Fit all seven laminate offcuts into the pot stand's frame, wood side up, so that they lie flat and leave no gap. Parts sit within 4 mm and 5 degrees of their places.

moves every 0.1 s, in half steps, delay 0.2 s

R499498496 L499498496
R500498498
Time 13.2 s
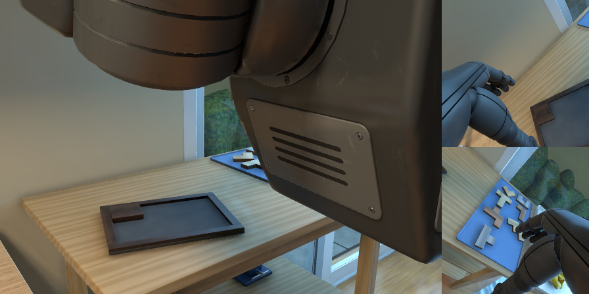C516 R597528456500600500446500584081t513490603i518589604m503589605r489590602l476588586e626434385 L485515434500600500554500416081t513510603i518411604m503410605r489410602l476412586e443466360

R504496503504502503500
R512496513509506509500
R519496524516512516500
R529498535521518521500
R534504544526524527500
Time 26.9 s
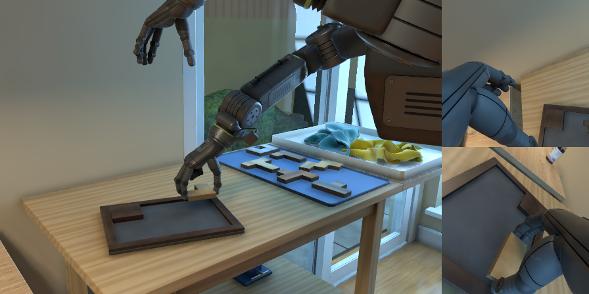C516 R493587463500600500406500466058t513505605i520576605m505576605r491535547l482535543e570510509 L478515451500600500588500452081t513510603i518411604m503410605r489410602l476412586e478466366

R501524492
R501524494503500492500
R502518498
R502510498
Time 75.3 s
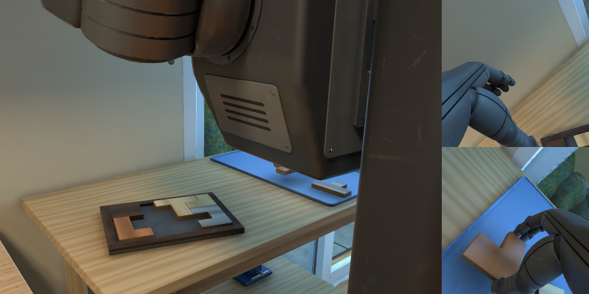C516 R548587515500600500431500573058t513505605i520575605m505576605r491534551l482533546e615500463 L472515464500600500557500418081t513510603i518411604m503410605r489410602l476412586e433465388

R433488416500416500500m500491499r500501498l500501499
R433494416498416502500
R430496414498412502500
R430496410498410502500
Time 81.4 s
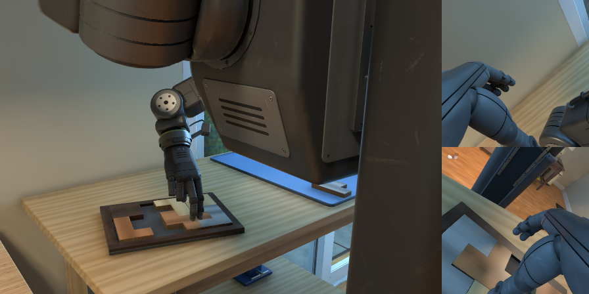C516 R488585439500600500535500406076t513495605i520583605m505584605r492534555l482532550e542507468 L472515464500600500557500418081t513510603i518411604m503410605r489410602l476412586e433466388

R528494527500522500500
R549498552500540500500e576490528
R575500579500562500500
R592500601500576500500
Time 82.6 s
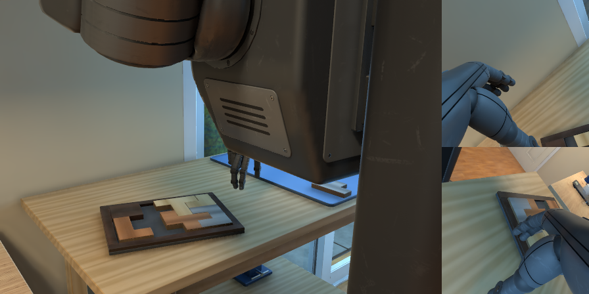C516 R522584478500600500441500420076t513495605i520583605m505584605r492534555l482532550e589502474 L472515464500600500557500418081t513510603i518411604m503410605r489410602l476412586e433466388

R609496621502592500500
R607494621502592498500
R606496619502592498500
R607496621502592500500
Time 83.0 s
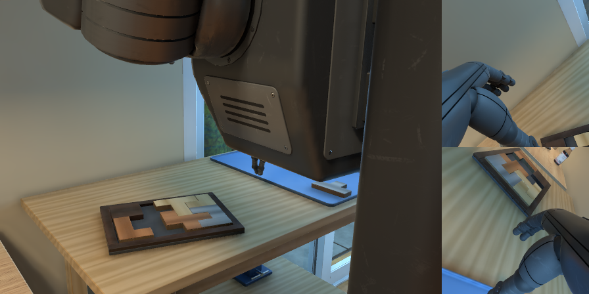C516 R539584497500600499409499459076t513495605i520583605m505584605r492534555l482532550e605502468 L472515464500600500557500418081t513510603i518411604m503410605r489410602l476412586e433466388

R607498621502592500500e528498484
R607502621502592500500
R602512618502588500500
R597522610502582500500e490530501
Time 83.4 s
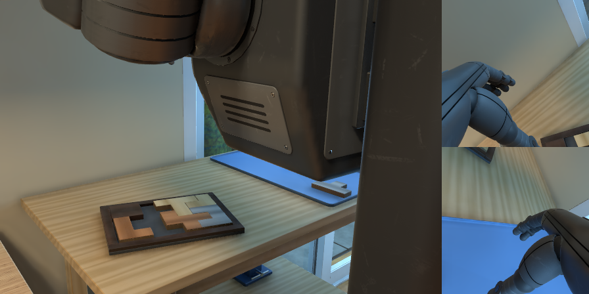C516 R556584517500600499400500509076t513495605i520583605m505584605r492534555l482532550e613502464 L472515464500600500557500418081t513510603i518411604m503410605r489410602l476412586e433466388

R576524585502564500500
R554522556502544498500
R528514529502526498500
hold
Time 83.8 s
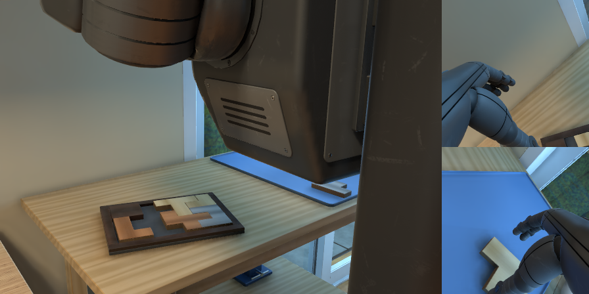C516 R572588535499600499414500552076t513495605i520583605m505584605r492534555l482532550e612506464 L472515464500600500557500418081t513510603i518411604m503410605r489410602l476412586e433466388

hold
hold
hold
hold
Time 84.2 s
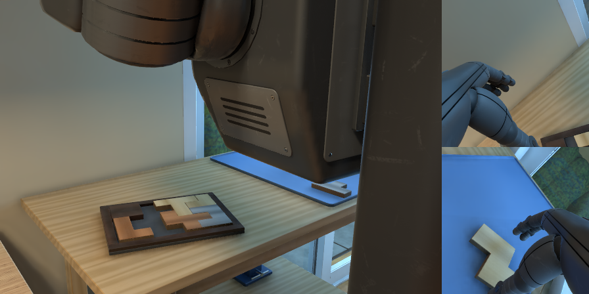C516 R573589537500600500417500556076t513495605i520583605m505584605r492534555l482532550e612506464 L472515464500600500557500418081t513510603i518411604m503410605r489410602l476412586e433466388

R497498496
R496498497
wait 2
R497496496
hold
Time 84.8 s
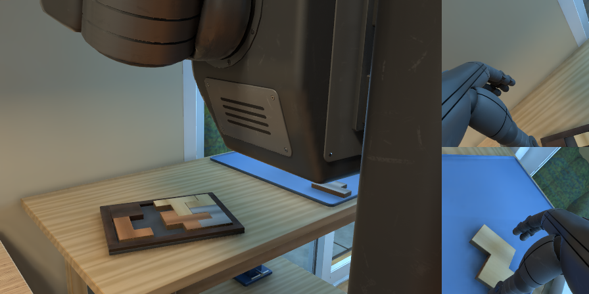C516 R573589537500600500417500556076t513495605i520583605m505584605r492534555l482532550e611506465 L472515464500600500557500418081t513510603i518411604m503410605r489410602l476412586e433466388

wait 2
R499510496
R499522494
R499530494e488532500
R497528496
R499520496
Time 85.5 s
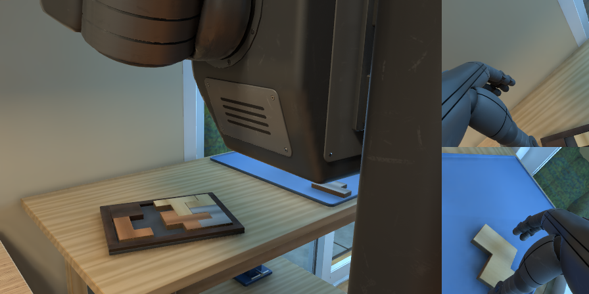C516 R573590536500600500417500556076t513495605i520583605m505584605r492534555l482532550e611507465 L472515464500600500557500418081t513510603i518411604m503410605r489410602l476412586e433466388

hold
hold
hold
hold
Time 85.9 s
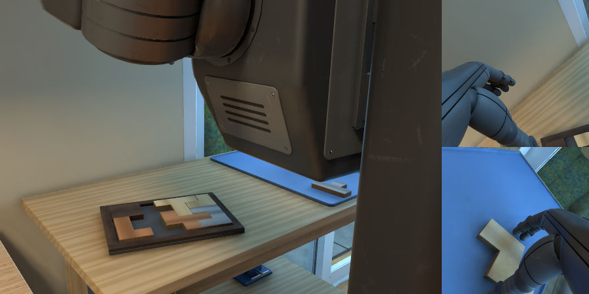C516 R573594536500600500417500556076t513495605i520583605m505584605r492534555l482532550e610511464 L472515464500600500557500418081t513510603i518411604m503410605r489410602l476412586e433466388

R498500498t500502500i500497500m500497500
Rt500508500i500492500m500491500
Rt500511500i500489500m500488500
R499498496t500502500i500499500m500499500
Rt500507500i500497500m500497500r500500499l500501499
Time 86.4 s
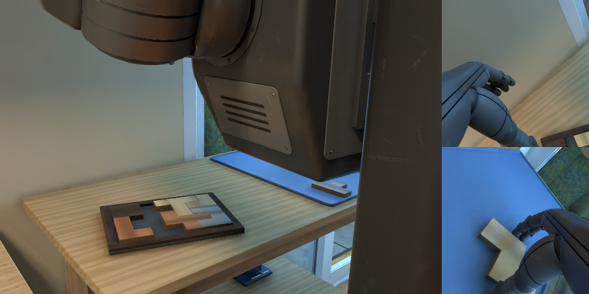C516 R573595536500600500417500556070t513498605i520580605m505580605r492534555l482532550e609511464 L472515464500600500557500418081t513510603i518411604m503410605r489410602l476412586e433466388

Rt500515500i500494500m500495499r500500497l501500498
R499492496t501519499i500491500m500491499
R500486498l501500498
R497470496500498500500t501518499i499490500m500490499r500500498l500500498
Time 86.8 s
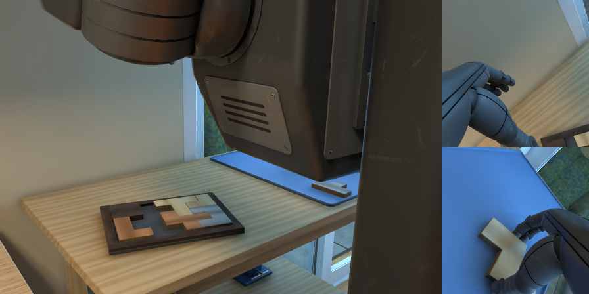C516 R573595536500600500417500556059t513504605i520575605m505576605r492534554l482533548e610511464 L472515464500600500557500418081t513510603i518411604m503410605r489410602l476412586e433466388

R493454491500494500500r500500498l500500498
R472444469500480500500r500500498l500500498
R446442444500464500500
R419454418500444500500r500500498l500501498
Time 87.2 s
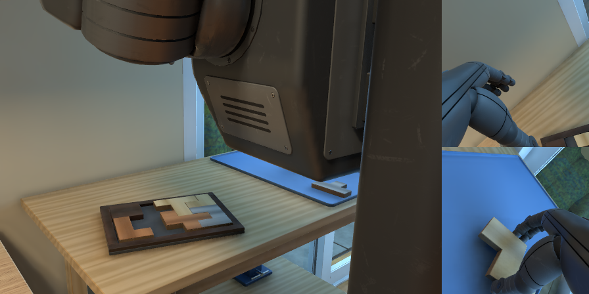C516 R572590536500600500416500555058t513504605i520575605m506575605r492534551l483533546e611509464 L472515464500600500557500418081t513510603i518411604m503410605r489410602l476412586e433466388

R400468400500430500500
R388482388500420502500
R383492380500416502500r500501498l500501499
R381498376498416502500
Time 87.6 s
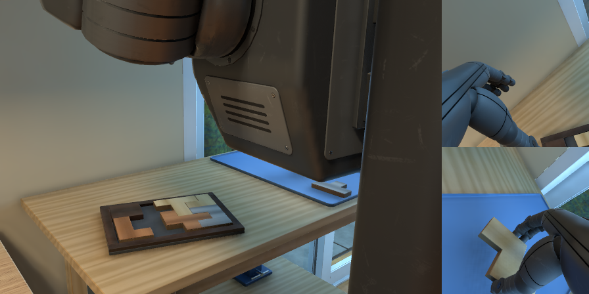C516 R560584524501600500404501528058t513504605i520575605m506575605r492534549l482534544e615505463 L472515464500600500557500418081t513510603i518411604m503410605r489410602l476412586e433466388

R383502374498416500500
R383500376498416500500e443514530
R385500378500414500500
R385498378500414500500r499501499l500501499
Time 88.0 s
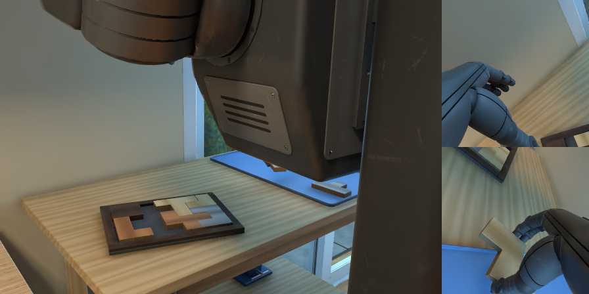C516 R541584505500600501402500482058t513504605i520575605m506575605r492535548l482534543e611506464 L472515464500600500557500418081t513510603i518411604m503410605r489410602l476412586e433466388

R387498378498414500500e408516534
R385498376498416500500
R385498376498416500500
R383498378500416500500e368518523
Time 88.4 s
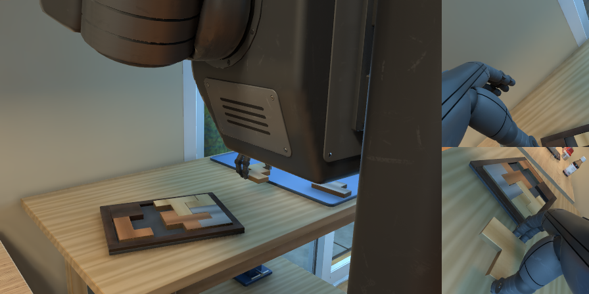C516 R523584486500600500420501440058t513504605i520575605m506575605r491535547l482535542e601508469 L472515464500600500557500418081t513510603i518411604m503410605r489410602l476412586e433466388

R383496380500416500500
R383494380500416500500e344508508
R385492378498418500500
R385496378500418500500e328508478
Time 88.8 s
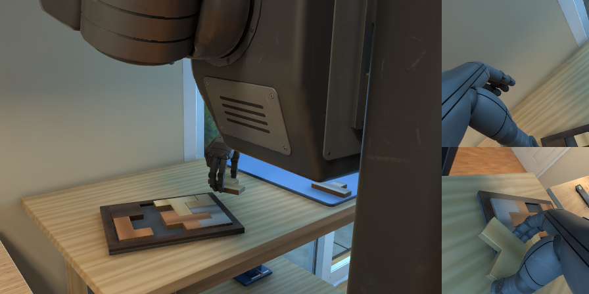C516 R504584467500600500456501410058t513504605i520575605m506575605r491535547l482535542e581511474 L472515464500600500557500418081t513510603i518411604m503410605r489410602l476412586e433466388

R385500378500418500500e319504459
R389510379500420502500e315496440
R398518386500424502500
R422520409500442502500e363502427
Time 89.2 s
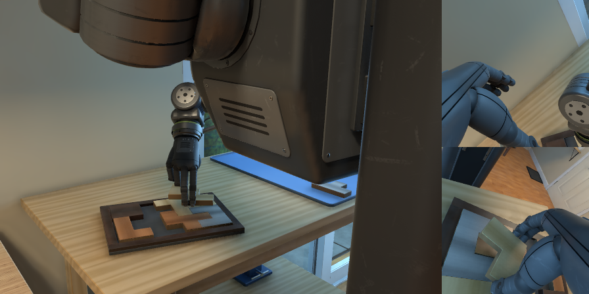C516 R486584448501600500501500400058t513504605i520575605m506575605r491535547l482535542e554513472 L472515464500600500557500418081t513510603i518411604m503410605r489410602l476412586e433466388

R447518436500460502500e402498442
R473510465500478502500
hold
R497500494
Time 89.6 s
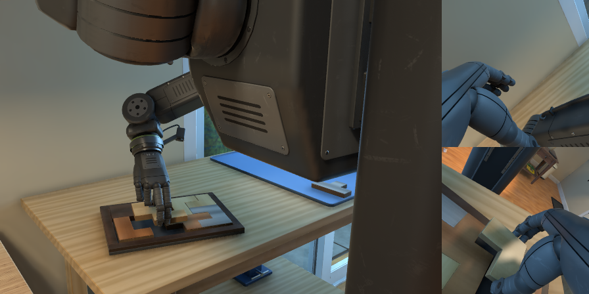C516 R473587435500600500532500405058t513504605i520575605m506575605r491535547l482535542e531513461 L471515464500600500557500418081t513510603i518411604m503410605r489410602l476412586e433465388

hold
hold
hold
hold
hold
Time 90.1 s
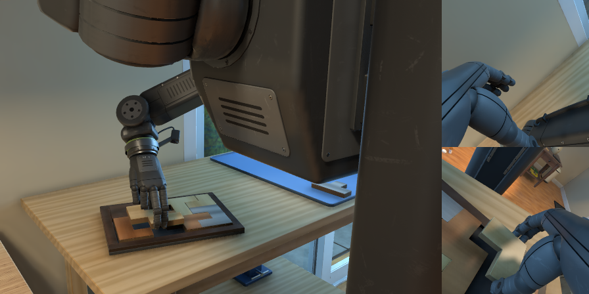C516 R472588433500600500534500406058t513504605i520575605m506575605r491535547l482535542e527512459 L471515464500600500557500418081t513510603i518411604m503410605r489410602l476412586e433466388

R506500501
hold
hold
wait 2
R504502501494500499500
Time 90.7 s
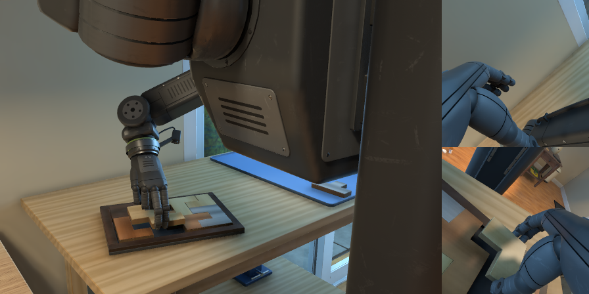C516 R472588434500600500534500406058t513504605i520575605m506575605r491535547l482535542e528512459 L471515464500600500557500418081t513510603i518411604m503410605r489410602l476412586e433466388

R506504503488502500500
R504506503
R504506501494500499500
R502504500
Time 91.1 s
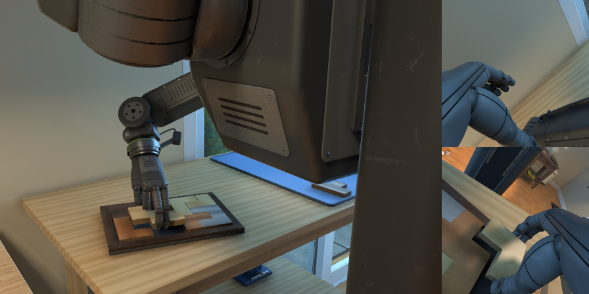C516 R473588434500600496534496406058t513504605i520575605m506575605r491535547l482535542e528513459 L471515464500600500557500418081t513510603i518411604m503410605r489410602l476412586e433466388

hold
hold
hold
R502502500
